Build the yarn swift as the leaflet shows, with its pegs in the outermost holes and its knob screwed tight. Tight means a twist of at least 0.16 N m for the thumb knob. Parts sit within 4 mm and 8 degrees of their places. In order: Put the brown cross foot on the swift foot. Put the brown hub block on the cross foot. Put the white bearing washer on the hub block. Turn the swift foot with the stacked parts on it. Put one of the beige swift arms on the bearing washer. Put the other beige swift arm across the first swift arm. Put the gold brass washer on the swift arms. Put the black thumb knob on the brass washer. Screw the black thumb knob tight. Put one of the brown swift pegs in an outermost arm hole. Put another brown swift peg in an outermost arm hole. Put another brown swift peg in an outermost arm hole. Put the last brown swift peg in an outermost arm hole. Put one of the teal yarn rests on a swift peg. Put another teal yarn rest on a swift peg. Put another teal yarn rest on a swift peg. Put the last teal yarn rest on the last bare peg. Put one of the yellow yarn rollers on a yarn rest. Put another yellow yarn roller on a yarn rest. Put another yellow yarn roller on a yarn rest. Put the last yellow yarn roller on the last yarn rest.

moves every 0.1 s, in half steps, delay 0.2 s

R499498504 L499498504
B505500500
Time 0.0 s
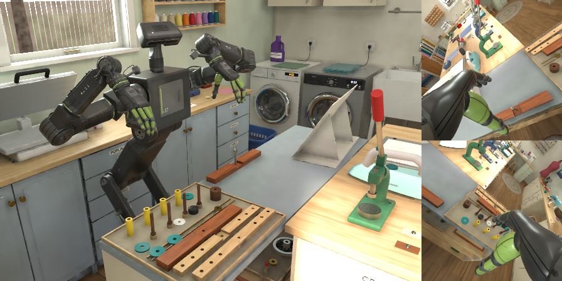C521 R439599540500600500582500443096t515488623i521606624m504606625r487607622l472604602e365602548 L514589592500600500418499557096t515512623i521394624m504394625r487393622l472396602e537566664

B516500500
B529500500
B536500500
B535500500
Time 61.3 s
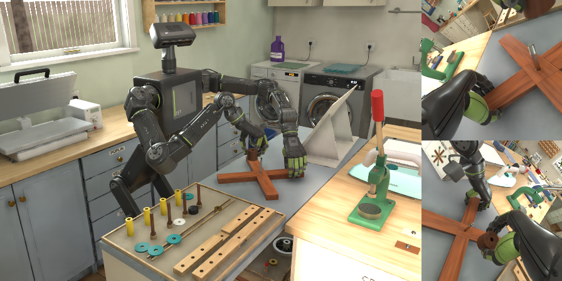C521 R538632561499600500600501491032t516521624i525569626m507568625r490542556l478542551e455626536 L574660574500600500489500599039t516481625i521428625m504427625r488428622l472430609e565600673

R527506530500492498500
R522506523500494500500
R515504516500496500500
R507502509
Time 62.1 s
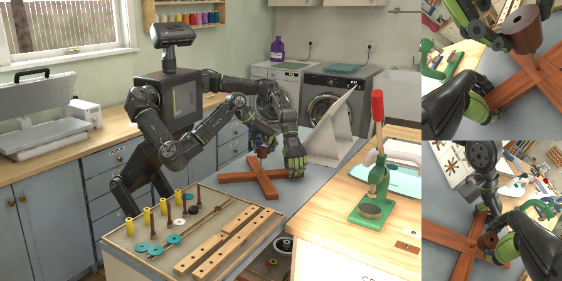C521 R547634569500600499600500501032t516521624i525569626m507568625r490542556l478542551e465626542 L574660574500600500489500599039t516481625i521428625m504427625r488428622l472430609e565600673

hold
R497496505
R495496507500500498500t503518496i498490497m499492497r500501500
R495496507499500496500
R495496505
R496498503
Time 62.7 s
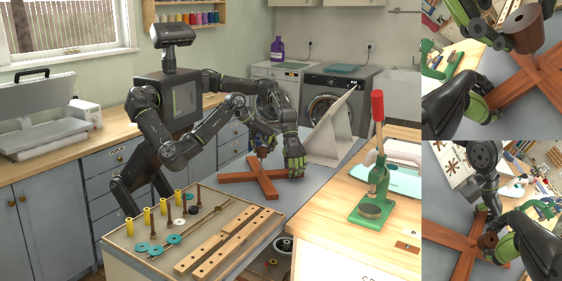C521 R546634570500600499600500501032t516521624i525569626m506568625r490543556l478542551e465626542 L574660574500600500489500599039t516481625i521428625m504427625r488428622l472430609e565600673

R498500502 Lt500481496i500513497
Rt500519496m500493498
R498500502
R498502502
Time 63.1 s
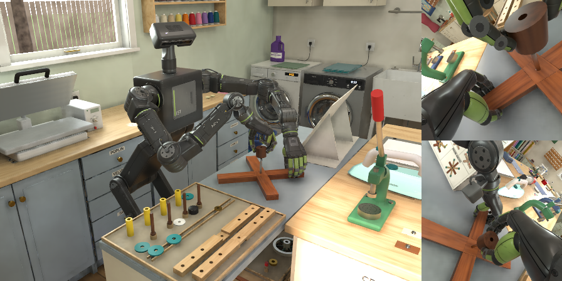C521 R546634570501600499600499501032t518521624i524569625m506568625r490543556l478542551e464627542 L574660574500600500489500599039t516481625i521428625m504427625r488428622l472430609e565600673

R498502502
R498502502
R500504502
hold
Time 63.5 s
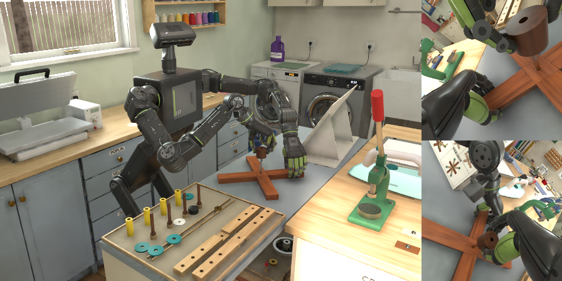C521 R546635571501600499600499501032t517521624i524569625m506568625r490543556l478542551e464627542 L574660574500600500489500599039t516481625i521428625m504427625r488428622l472430609e565600673

R498502502
R498502502
R498504500t500518496
R498508500
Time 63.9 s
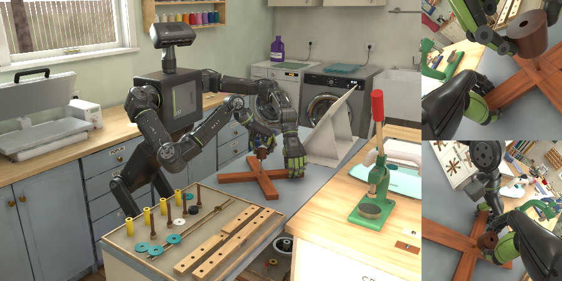C521 R546636571501600499600499501032t517521624i524569625m506568625r490543556l478542551e464628542 L574660574500600500489500599039t516481625i521428625m504427625r488428622l472430609e565600673

R498510500
R498508502
R498508502
R496508503
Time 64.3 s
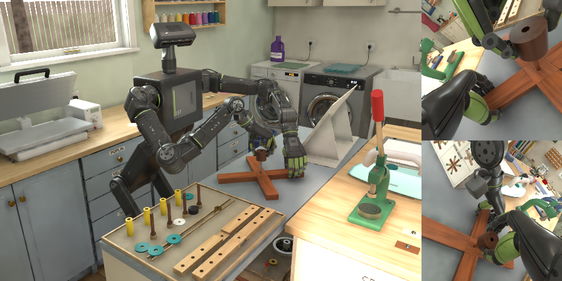C521 R546638570501600499600499501032t516521624i524569625m506568625r490543556l478542551e463629542 L574660574500600500489500599039t516481625i521428625m504427625r488428622l472430609e565600673

R496508501
R498508500
R498508500
R498508502
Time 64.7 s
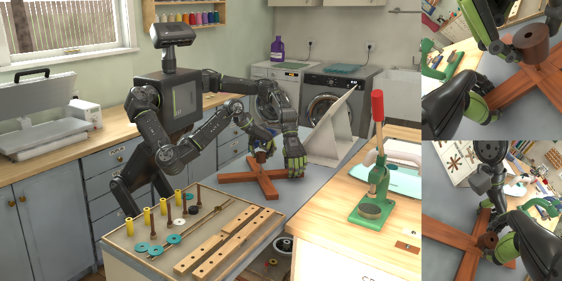C521 R546640571502600499600498501032t516521624i524569625m506568625r490543556l478542551e462630542 L574660574500600500489500599039t515481625i521428625m504427625r488428622l472430609e565600673

R498508502
R498508502
R498508502
R498510502
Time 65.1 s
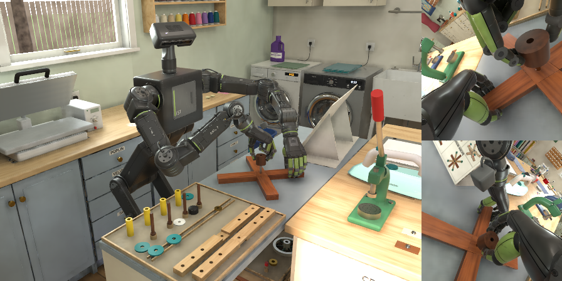C521 R546642571501600499600499501032t516521624i524569625m506568625r490543556l478542551e461631542 L574660574500600500489500599039t516481625i521428625m504427625r488428622l472430609e565600673

R498510500t499518496m501492497
R498508500
R498508500
R498508500
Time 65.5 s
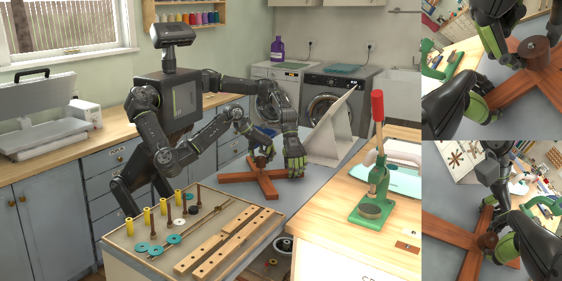C521 R546645571501600499600499501032t516521624i524569625m506568625r490543556l478542551e460633543 L574660574500600500489500599039t516481625i521428625m504427625r488428622l472430609e565600673

R498508500
R498508500t502518496
R498510500
R498510500
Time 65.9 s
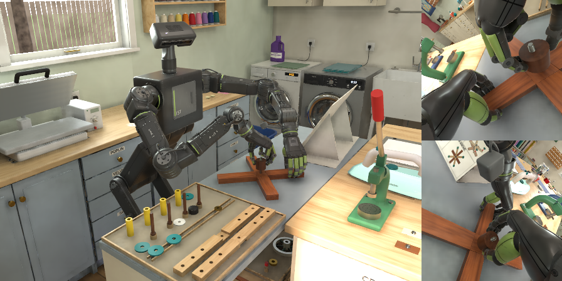C521 R546647571502600499600498501032t515521624i524569625m507569625r490543556l478542551e459634543 L574660574500600500489500599039t516481625i521428625m504427625r488428622l472430609e565600673

R498508500
R498508502
R498508502
R498506500
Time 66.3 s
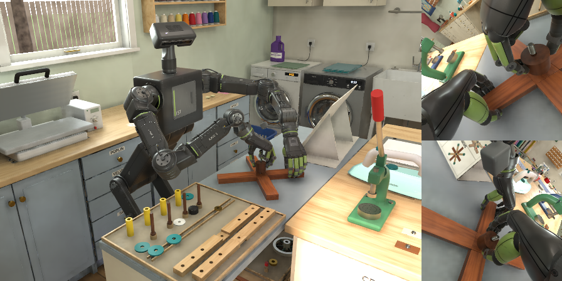C521 R546649570501600499600499501032t515521624i524569625m507568625r490543556l478542551e458635543 L574660574500600500489500599039t516481625i521428625m504427625r488428622l472430609e565600673

R498504500
R498504502
R498506502
R498504502
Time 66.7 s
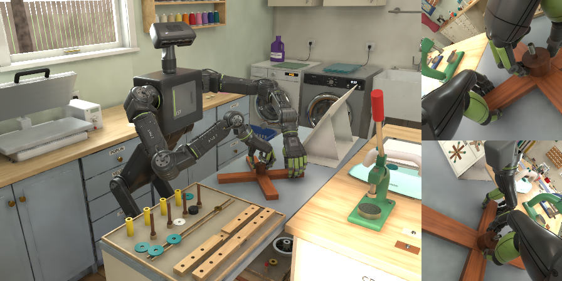C521 R546651570502600499600498501032t516521624i524569625m507568625r490543556l478542551e458636543 L574660574500600500489500599039t516481625i521428625m504427625r488428622l472430609e565600673

R498502500
hold
R498498502
hold
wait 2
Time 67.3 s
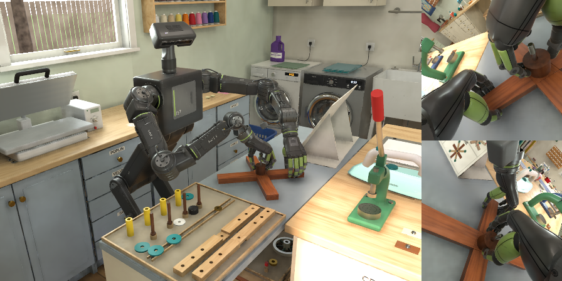C521 R546652571501600499600499501032t515521624i524568625m507568625r490543556l478542551e457636543 L574660574500600500489500599039t515481625i521428625m504427625r488428622l472430609e564600673

hold
Rt503518496
Rt502516497i498491498m500493498
Rt501507499i499496499m500497499
Rt499500500i500501500m500501500
Rt500498500i500503500m500503500
Rt500496500i500504500m500504500
R498498500t500488500i500514500m500514500r500499502l500499501
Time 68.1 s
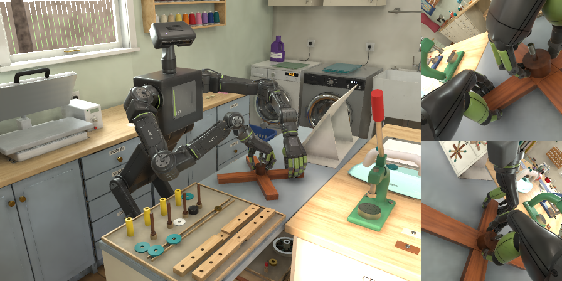C521 R546652571501600499600499501035t515520625i524570625m507570625r490543556l478542551e457636543 L574660574500600500489500599039t515481625i521428625m504427625r488428622l472430609e565600673

Rr500498506l501498505
Rt500494500i499508500m500509500r500499504l500499503
Rm500502500r500497504l501499505
Rt500501500r500498504l501499504
